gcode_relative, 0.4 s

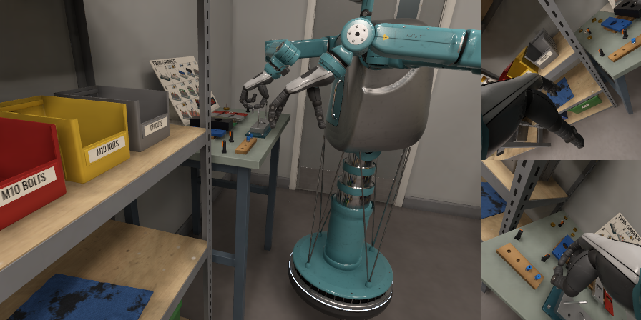R 441 103 973, 1 0 -100, 100 -9 1, 0, tips 19 36 106, 19 54 108, 6 44 68. L 319 449 1023, 0 0 -100, -100 0 0, 96, tips 15 12 123, 21 -106 124, 4 -106 125. Base. Camera 403 1172 1210, 7 -92 -37, -100 -8 3

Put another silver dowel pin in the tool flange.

T1 G91 G1 X-14.4 Y-48.9 Z11.6 A0.4 B0.0 C-8.8 S0.0
